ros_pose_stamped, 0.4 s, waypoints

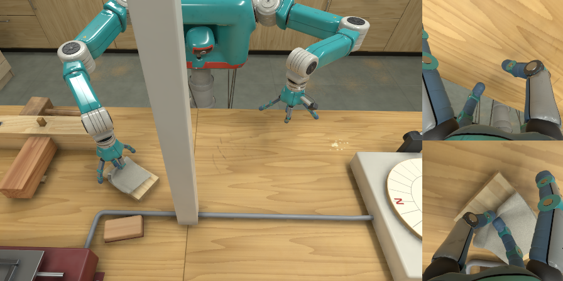R 588 -256 887, -1 0 -100, 53 85 0, 0, tips 0 -4 123, 75 0 122, 0 9 122, -75 0 122. L 421 332 979, 0 1 -100, 97 -22 0, 38, tips 0 26 123, 96 0 109, 0 -26 123, -95 0 110. Camera 1118 84 1642, -65 -2 -76, -3 100 0
right_pose: {position: {x: 0.5876, y: -0.2562, z: 0.8873}, orientation: {x: -0.276, y: -0.961, z: 0.001, w: 0.002}}
right_gripper: {position: 0.0000}
right_thumb: {thumb_x: 0.0000, thumb_y: -0.0039, thumb_z: 0.1229}
right_index: {index_x: 0.0752, index_y: 0.0000, index_z: 0.1218}
right_middle: {middle_x: 0.0000, middle_y: 0.0089, middle_z: 0.1219}
right_ring: {ring_x: -0.0753, ring_y: 0.0000, ring_z: 0.1216}
left_pose: {position: {x: 0.4207, y: 0.3316, z: 0.9786}, orientation: {x: -0.782, y: -0.623, z: -0.001, w: 0.004}}
left_gripper: {position: 0.0382}
left_thumb: {thumb_x: 0.0000, thumb_y: 0.0260, thumb_z: 0.1231}
left_index: {index_x: 0.0961, index_y: 0.0000, index_z: 0.1086}
left_middle: {middle_x: 0.0000, middle_y: -0.0257, middle_z: 0.1232}
left_ring: {ring_x: -0.0946, ring_y: 0.0000, ring_z: 0.1101}

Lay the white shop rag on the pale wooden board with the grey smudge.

right_pose: {position: {x: 0.5836, y: -0.2639, z: 0.8873}, orientation: {x: -0.277, y: -0.961, z: 0.002, w: 0.003}}
right_gripper: {position: 0.0307}
right_thumb: {thumb_x: 0.0000, thumb_y: -0.0232, thumb_z: 0.1230}
right_index: {index_x: 0.0935, index_y: 0.0000, index_z: 0.1104}
right_middle: {middle_x: 0.0000, middle_y: 0.0228, middle_z: 0.1227}
right_ring: {ring_x: -0.0913, ring_y: 0.0000, ring_z: 0.1123}
left_pose: {position: {x: 0.4205, y: 0.3315, z: 0.9787}, orientation: {x: -0.782, y: -0.623, z: -0.001, w: 0.004}}
left_gripper: {position: 0.0386}
left_thumb: {thumb_x: 0.0000, thumb_y: 0.0251, thumb_z: 0.1228}
left_index: {index_x: 0.0955, index_y: 0.0000, index_z: 0.1089}
left_middle: {middle_x: 0.0000, middle_y: -0.0255, middle_z: 0.1232}
left_ring: {ring_x: -0.0971, ring_y: 0.0000, ring_z: 0.1077}
